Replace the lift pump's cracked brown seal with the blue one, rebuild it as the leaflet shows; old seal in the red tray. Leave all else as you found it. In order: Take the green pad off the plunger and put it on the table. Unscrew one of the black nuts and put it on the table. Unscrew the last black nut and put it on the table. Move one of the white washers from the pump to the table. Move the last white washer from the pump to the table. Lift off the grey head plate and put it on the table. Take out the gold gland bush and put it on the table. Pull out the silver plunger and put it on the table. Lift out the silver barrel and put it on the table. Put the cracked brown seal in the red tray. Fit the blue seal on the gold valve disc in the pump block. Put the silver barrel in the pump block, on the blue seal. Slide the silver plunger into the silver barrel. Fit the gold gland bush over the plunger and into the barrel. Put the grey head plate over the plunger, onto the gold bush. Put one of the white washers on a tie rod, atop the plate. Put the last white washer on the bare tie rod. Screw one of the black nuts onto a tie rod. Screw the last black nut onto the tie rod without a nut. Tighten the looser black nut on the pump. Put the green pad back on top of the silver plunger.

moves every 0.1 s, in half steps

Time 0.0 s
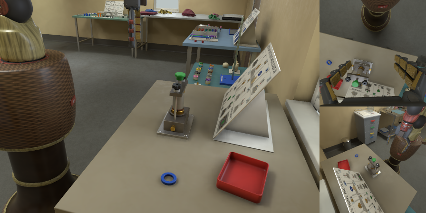C526 R477547471500600500497500600132e393415483

R498498499
B503497500
B511488500
B520479500
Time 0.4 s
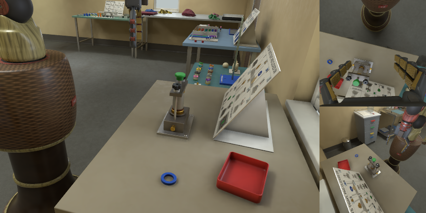C526 R479547469500600499497501600132e395415481

R505500491 B524475500
B521479500
B513487500
hold
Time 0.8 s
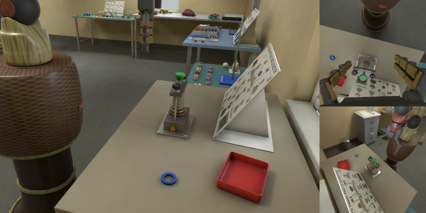C526 R488548459499600500497500600132e403415472

hold
hold
hold
hold
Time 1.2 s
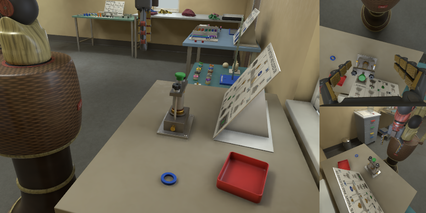C526 R487547461500600500497500600132e403415472

hold
hold
hold
R506496495500512500500
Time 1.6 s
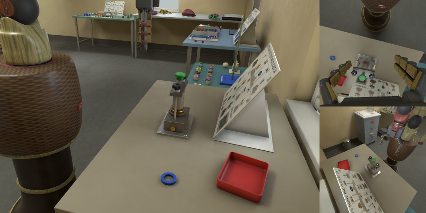C526 R487547461500600500498500600132e403415472

R521498489500526500460
R538500481500548500460
R544500476500568500460
R548498474501584498500
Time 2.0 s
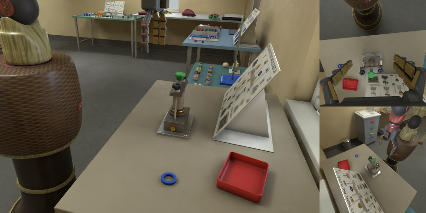C526 R496548457499600500537500593125e410417471

R548500474500592497460
R548500474498598499460
R547500476498598499460
R548504477500598500460
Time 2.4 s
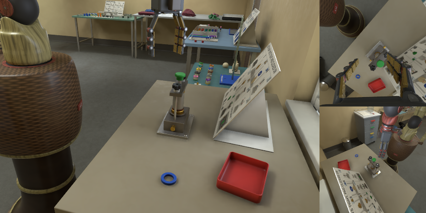C526 R506548451499600500589501546089e419421468

R551508476500596500460
R552512479498588499467
R546516483500576497500
R531518489500556497500
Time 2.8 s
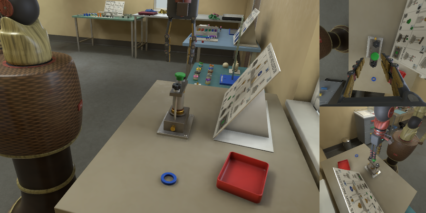C526 R517552447499600501599501486053e429425465

R516516492500536497500
R504508498498518499500
R497502500
hold
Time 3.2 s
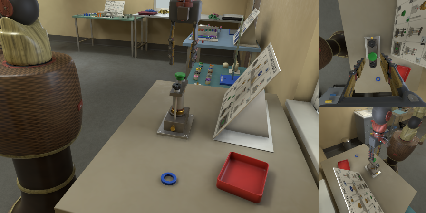C526 R518554446499600500597501475052e432427465

hold
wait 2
R497496500
R497494500
hold
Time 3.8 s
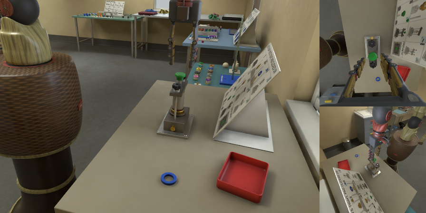C526 R518554446500600500597500475052e431427465

hold
hold
R494512501
R493526502
R493536502
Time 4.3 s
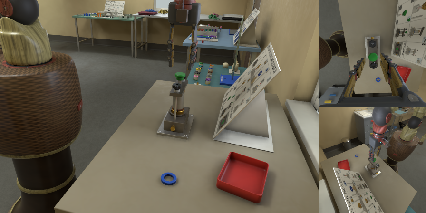C526 R518557446500600500597500475052e432428464

R494534501
R497526500
R497516500
R498508499
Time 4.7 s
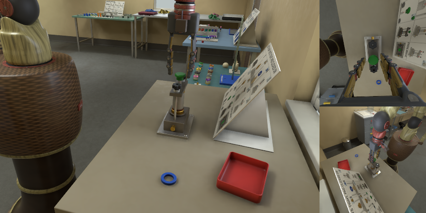C526 R518563446499600500597501475052e435430464

R497506498
R498502499
hold
hold
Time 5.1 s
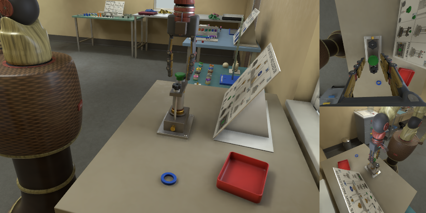C526 R518564446500600500597500475052e436431464

R497496500501500498468
hold
hold
hold
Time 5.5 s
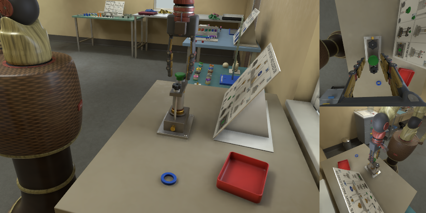C526 R518564446500600501597500475052e435430464

hold
hold
hold
hold
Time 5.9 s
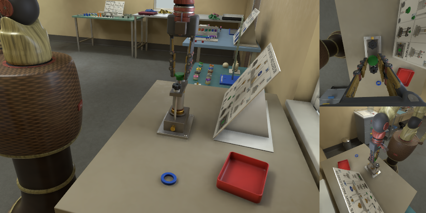C526 R518564446500600501597500475034e435430464

hold
hold
R497490500
R497478500
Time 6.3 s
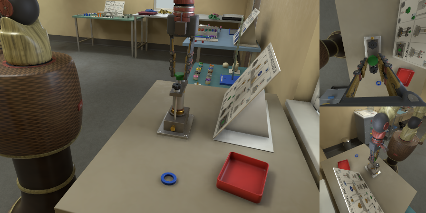C526 R518564446500600501597500475033e435430464

R497466500
R496462502
R494466505
R493468509
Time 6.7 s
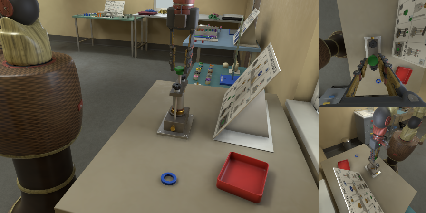C526 R517558446501600501597499475033e432428464

R480482522
R467504543
R458524564
R457538578
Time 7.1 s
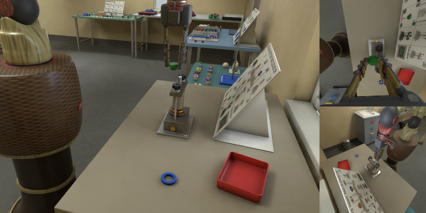C526 R512558454500600500597500475033e428426468

R468550584
R483560583
R505572572
R524582557
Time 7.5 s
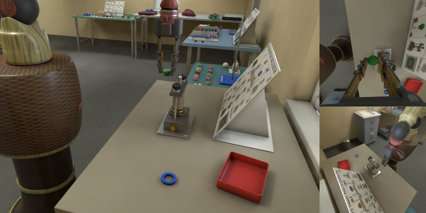C526 R508571472500600500597500475033e432429474

R541590539
R550594526
R553592516501500498500
R549584505
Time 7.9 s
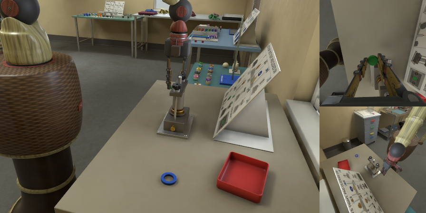C526 R518591479499600500597501475033e449443478

R540574498
R528562496
R517548498
R506532499
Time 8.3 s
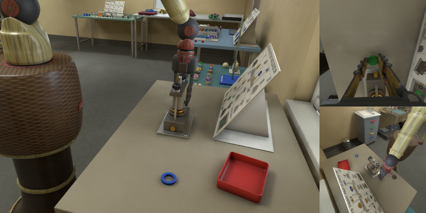C526 R525605479499600500597501475033e459454478

R500518500
R498510499
R498506499
hold
